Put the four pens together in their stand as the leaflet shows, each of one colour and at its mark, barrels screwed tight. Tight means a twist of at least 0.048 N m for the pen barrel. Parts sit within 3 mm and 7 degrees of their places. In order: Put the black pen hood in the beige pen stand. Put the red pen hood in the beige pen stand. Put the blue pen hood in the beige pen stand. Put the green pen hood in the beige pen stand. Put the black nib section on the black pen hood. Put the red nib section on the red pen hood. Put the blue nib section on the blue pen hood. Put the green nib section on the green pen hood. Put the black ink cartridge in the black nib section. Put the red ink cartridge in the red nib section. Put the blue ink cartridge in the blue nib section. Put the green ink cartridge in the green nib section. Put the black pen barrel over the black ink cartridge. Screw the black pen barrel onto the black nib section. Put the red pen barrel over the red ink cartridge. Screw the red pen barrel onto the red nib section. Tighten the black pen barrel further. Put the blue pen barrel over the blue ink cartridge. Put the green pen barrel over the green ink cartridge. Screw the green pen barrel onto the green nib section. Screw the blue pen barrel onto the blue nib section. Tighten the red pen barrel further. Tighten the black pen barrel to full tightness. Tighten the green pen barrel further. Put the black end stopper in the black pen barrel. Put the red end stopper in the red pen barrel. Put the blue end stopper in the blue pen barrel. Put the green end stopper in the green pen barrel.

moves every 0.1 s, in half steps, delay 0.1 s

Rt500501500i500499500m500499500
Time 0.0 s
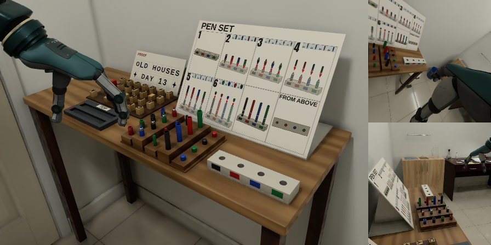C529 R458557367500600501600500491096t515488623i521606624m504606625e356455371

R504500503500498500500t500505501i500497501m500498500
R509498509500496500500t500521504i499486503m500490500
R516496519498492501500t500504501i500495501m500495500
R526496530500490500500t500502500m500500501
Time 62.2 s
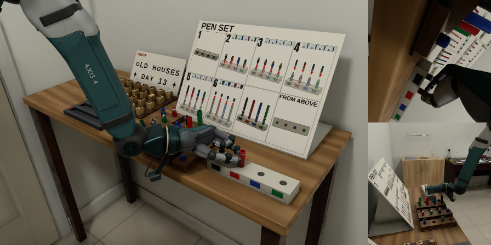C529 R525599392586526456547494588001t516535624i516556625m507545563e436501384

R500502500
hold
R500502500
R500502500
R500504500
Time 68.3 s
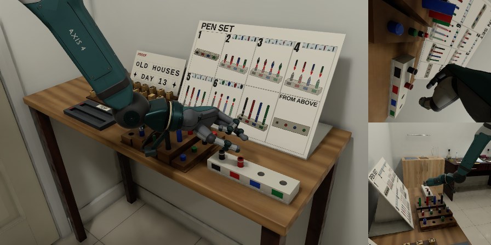C529 R525589392578543456551495586016t516525624i515568625m506544574e428488383

R503468501513508523500
R503470501514508524500
R503474501517510525500
R503478501517512525500
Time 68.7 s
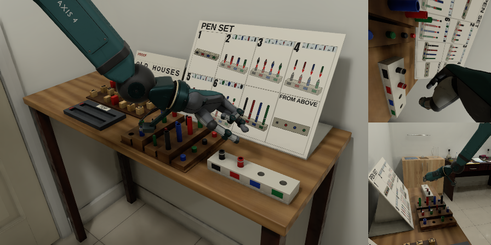C529 R525584392567560457557496582016t516525624i515568625m506544574e422481381

R501482502519514524500
R498486505519514524500
R494492514519514526500
R491496522519516526500
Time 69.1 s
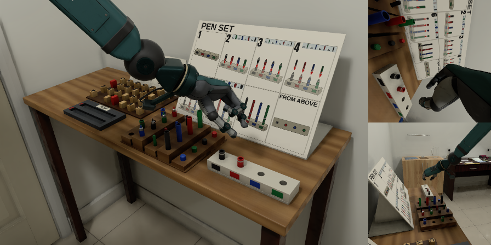C529 R524581393551576459565497576016t516525624i515568625m506544574e419478380

R486496527520516523500
R480496532522518523500
R475494539521518521500
R471496545521518521500
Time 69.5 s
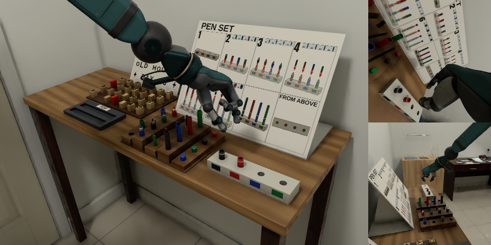C529 R520581399533589467574498567016t516525624i515568625m506544574e417477381

R471498550522518518500
R468498553522520518500
R465498555521520516500
R463496556520518515500
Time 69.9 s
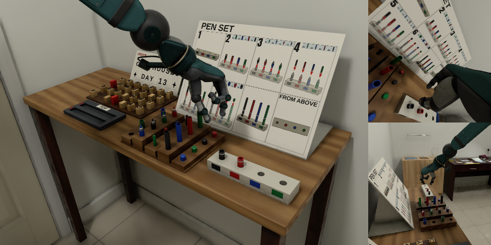C529 R513580410516596478583499556016t516525624i515568625m506544574e415475384

R462498559520516513500
R459500562520516513500
R457500563519514511500
R455500564515510508500
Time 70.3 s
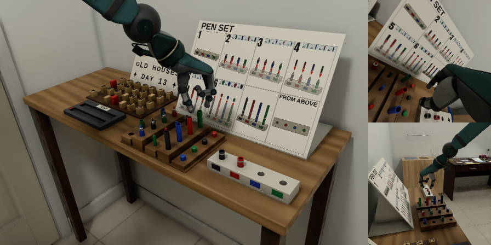C529 R504580422505599491589500545016t516525624i515568625m506544574e412474388

R455500564514506506500
R457500563512504505500
R457500563507498505500
R456500561504490503500
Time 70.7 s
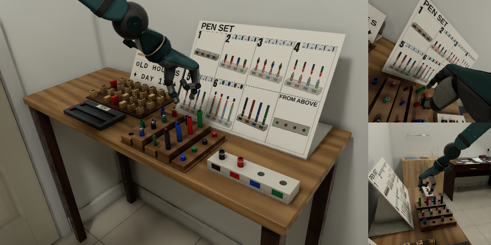C529 R495580435501600500591500542016t516525624i515568625m506544574e408472391

R458500560500486500500
R461500557500486500500
R464502553500488500500
R466504550500490500500
